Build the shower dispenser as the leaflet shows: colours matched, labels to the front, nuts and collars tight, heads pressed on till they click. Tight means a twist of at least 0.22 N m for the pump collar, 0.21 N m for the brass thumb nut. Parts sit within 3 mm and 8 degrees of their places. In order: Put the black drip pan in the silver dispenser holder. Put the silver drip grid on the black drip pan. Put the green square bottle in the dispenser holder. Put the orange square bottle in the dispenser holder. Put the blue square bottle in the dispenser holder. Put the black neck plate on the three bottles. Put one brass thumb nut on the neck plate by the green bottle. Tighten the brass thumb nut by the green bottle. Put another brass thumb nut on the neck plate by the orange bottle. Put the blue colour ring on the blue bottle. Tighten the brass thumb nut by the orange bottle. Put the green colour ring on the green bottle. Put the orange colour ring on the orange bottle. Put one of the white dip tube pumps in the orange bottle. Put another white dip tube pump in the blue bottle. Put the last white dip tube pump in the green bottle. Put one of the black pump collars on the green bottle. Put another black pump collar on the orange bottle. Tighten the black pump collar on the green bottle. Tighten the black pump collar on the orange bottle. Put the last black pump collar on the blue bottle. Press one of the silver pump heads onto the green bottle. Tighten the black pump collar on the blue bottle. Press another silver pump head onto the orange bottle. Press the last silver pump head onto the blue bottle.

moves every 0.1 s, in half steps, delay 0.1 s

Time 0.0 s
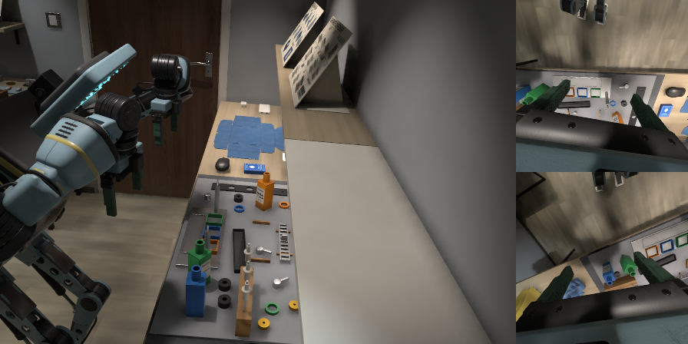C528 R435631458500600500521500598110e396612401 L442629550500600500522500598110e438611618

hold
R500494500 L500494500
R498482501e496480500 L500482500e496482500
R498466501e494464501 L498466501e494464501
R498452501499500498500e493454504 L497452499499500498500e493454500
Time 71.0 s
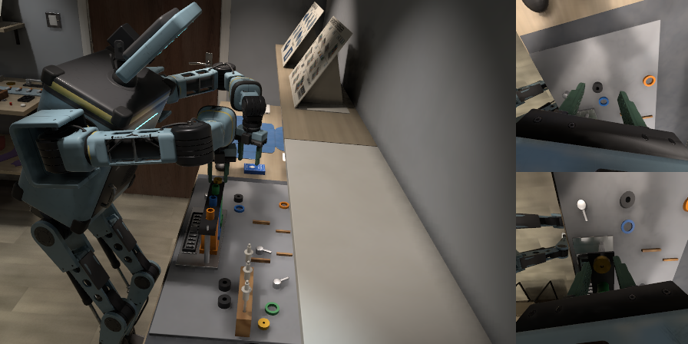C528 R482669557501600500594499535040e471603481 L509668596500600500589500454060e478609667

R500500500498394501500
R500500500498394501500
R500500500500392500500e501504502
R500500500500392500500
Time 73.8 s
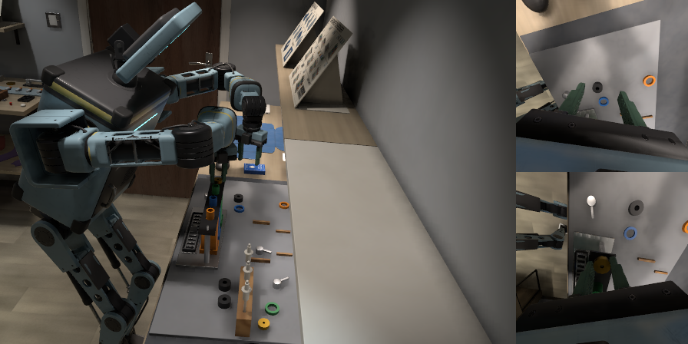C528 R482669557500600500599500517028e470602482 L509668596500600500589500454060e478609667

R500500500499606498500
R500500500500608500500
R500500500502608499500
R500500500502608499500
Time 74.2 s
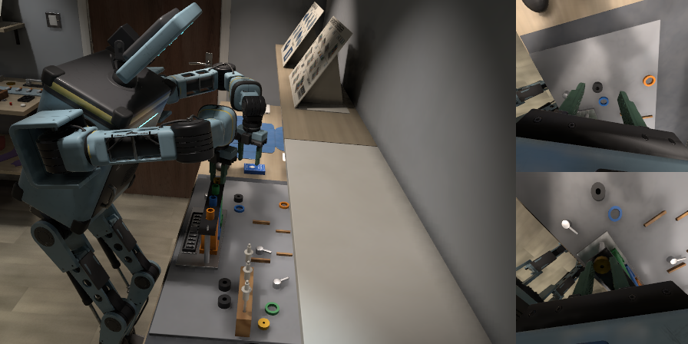C528 R482669557501600499580499440028e470599482 L509668596500600500589500454060e478609667

R500500500500608500500e496480505
R500500500500608500500
R500500500500608500500
R500500500500606500500
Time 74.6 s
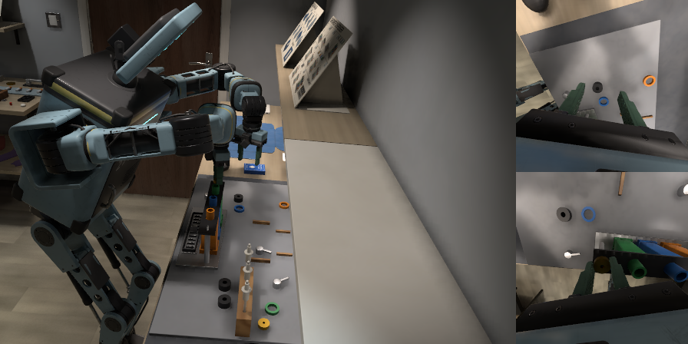C528 R482669557501600499510499401028e469595483 L509668596500600500589500454060e478609667

R500500500502608499500e495478508
R500500500502608499500
R500500500502608499500
R500500500502608499500
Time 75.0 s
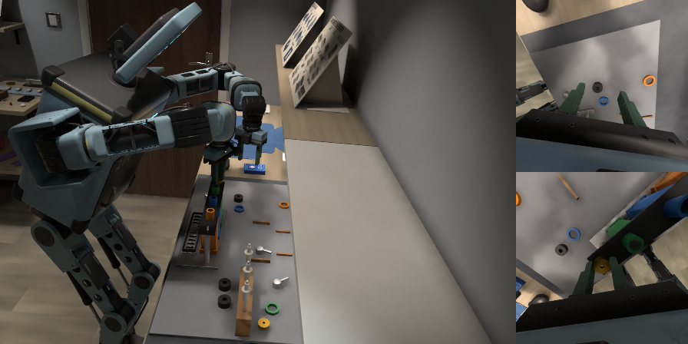C528 R482669557501600499434500425028e468591485 L509668596500600500589500454060e478609667

R500500500502606499500e490470511
R500500500500590500500
R500500500500548500500
R500500500500514500500
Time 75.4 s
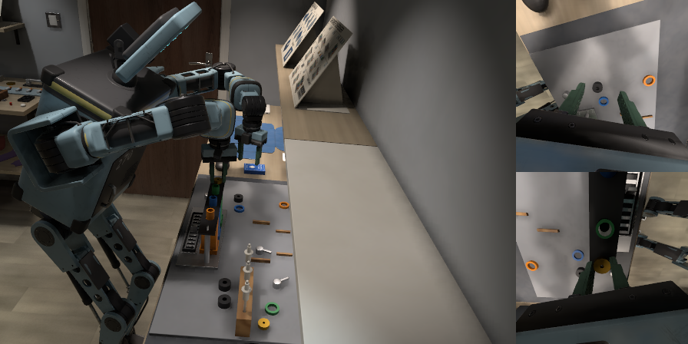C528 R482669557501600499401501486028e467586487 L509668596500600500589500454060e478609667

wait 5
R500502500
hold
hold
R500502500500500500515
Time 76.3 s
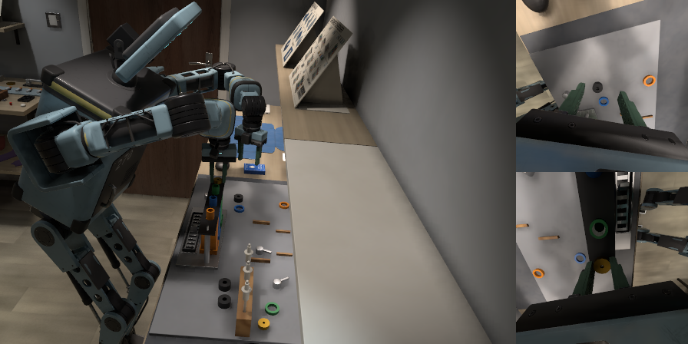C528 R482669557501600499401500488028e466586487 L509668596500600500589500454060e478609667

R500502500500500500512
hold
hold
R500500500500482500500
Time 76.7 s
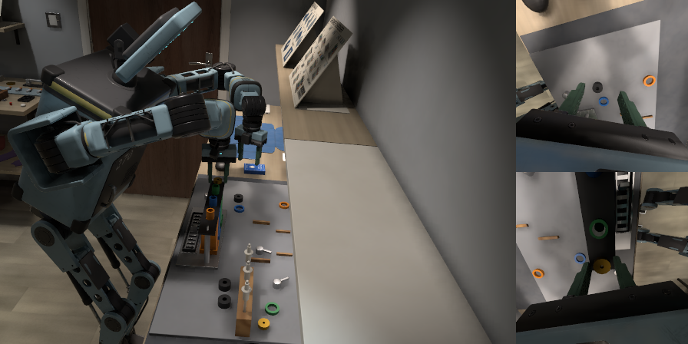C528 R482670557501600499401500488040e467586487 L509668596500600500589500454060e478609667

R500500500500442500500
R500500500500408500500
R500500500500394500500
R500500500499392498500
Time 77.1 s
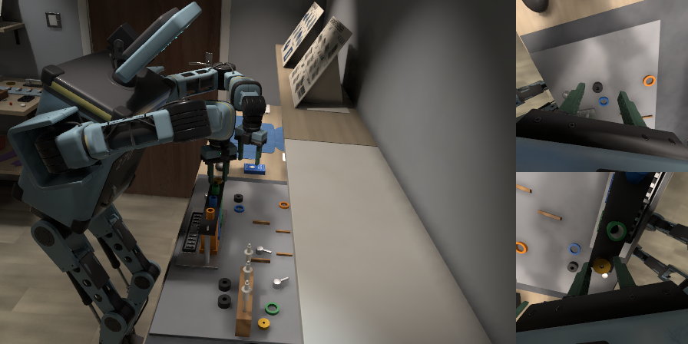C528 R482670557501600500425500434040e468591485 L509668596500600500589500454060e478609667

R500500500499392498500
R500500500498392501500
R500500500498392501500
R500500500500392500500
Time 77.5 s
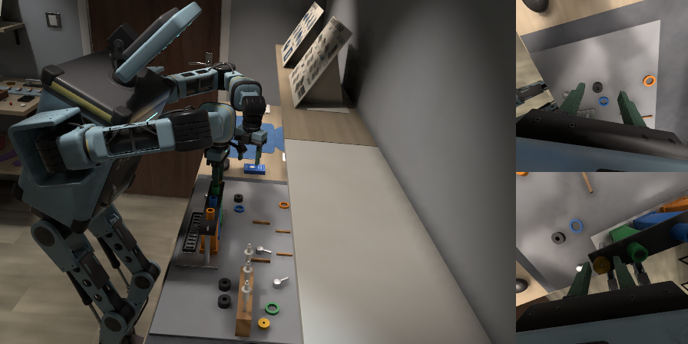C528 R482670557501600499498499400040e469595483 L509668596500600500589500454060e478609667

R500500500500392500500
R500500500498392501500
R501500502500394500500e503512501
R500502500500394500500
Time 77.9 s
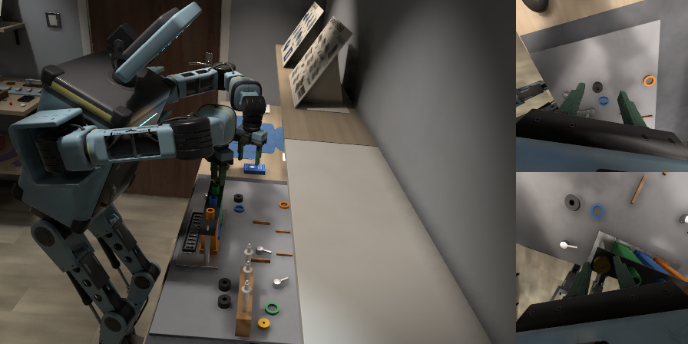C528 R482670557501600499572499430040e470599482 L509668596500600500589500454060e478609667

R500500500500392500500
R500500500500392500500
R500500500498392501500
R500500500498392501500
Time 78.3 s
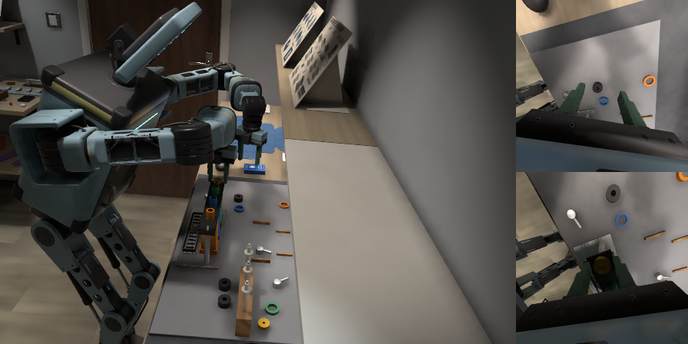C528 R482670557501600499600499505040e471603481 L509668596500600500589500454060e478609667

R500500500500392500500e501504497
R500500500500392500500
R500500500498392501500
R500500500498394501500
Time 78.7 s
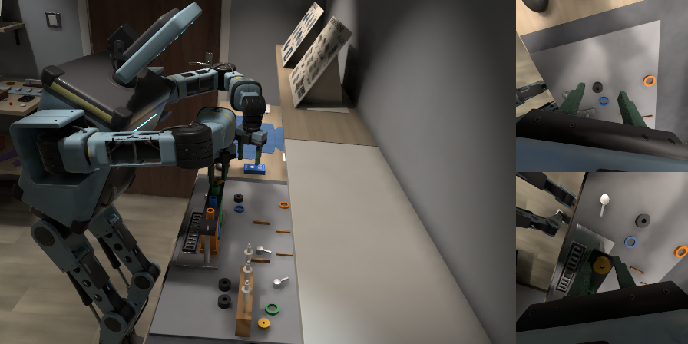C528 R482669557501600499564500577040e471604481 L509668596500600500589500454060e478609667

R500502500500394500500
R500500500500392500500
R500500500500392500500
R500500500498392501500
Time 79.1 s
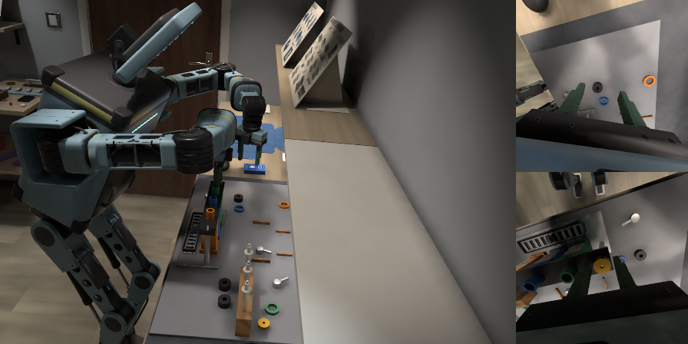C528 R482670557501600500487500599040e471607481 L509668596500600500589500454060e478609667

R500500500498392501500e500502500
R500500500500392500500
R500500500500392500500
R500500500500410500460
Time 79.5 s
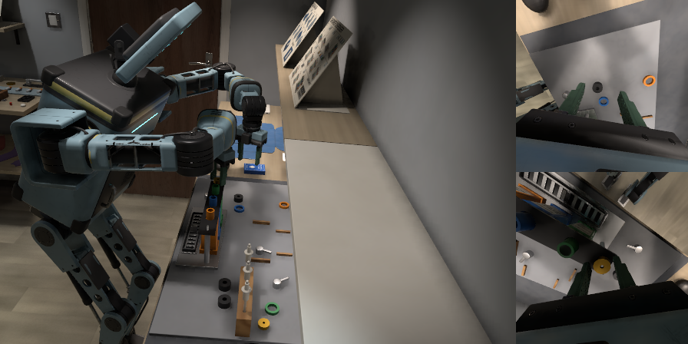C528 R482670557501600500418501558040e471609480 L509668596500600500589500454060e478609667

R500500500500452500500
hold
hold
R500500500499518498500
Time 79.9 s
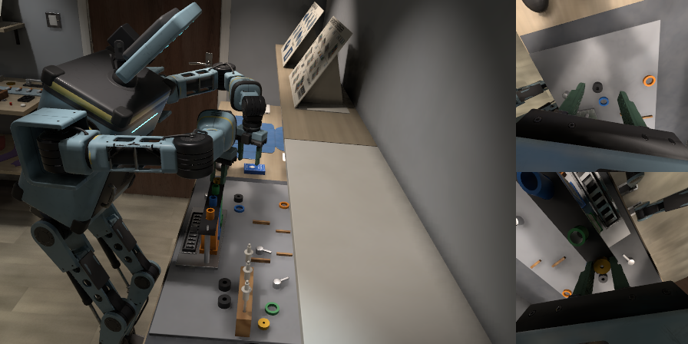C528 R482669557501600500408501539028e471609480 L509668596500600500589500454060e478609667

R500502500499558498500
R500502500500592500500
R500502500500606500500e499488503
R500500500500608500500
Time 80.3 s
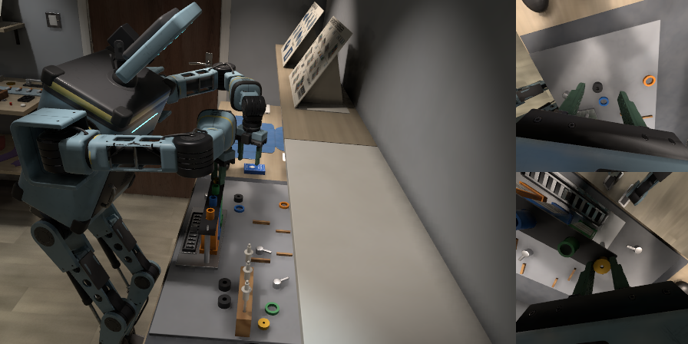C528 R482670557501600499446501584028e471608481 L509668596500600500589500454060e478609667

R500500500502608499500
R500500500502608499500
R500500500502608499500
R500500500502608499500e498486501
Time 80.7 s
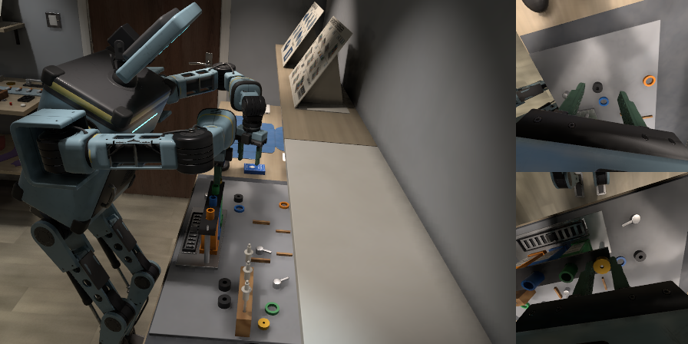C528 R482670557501600499526501597028e471606481 L509668596500600500589500454060e478609667

R500500500502608499500
R500500500502608499500
R500500500502608499500
R500500500502608499500
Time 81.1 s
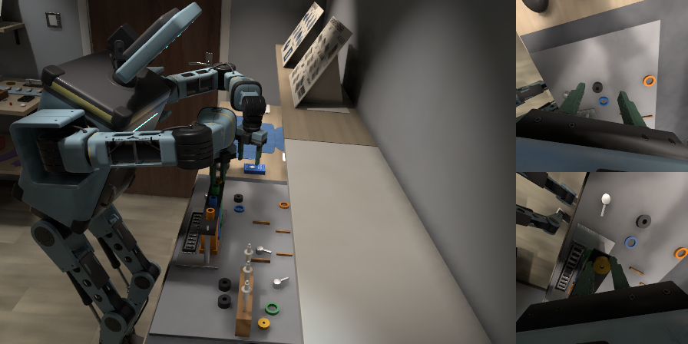C528 R482670557500600499588500547028e471604481 L509668596500600500589500454060e478609667

R500500500502608499500
R500500500501608497500e498482504
R500500500501608497500
R500500500502608499500
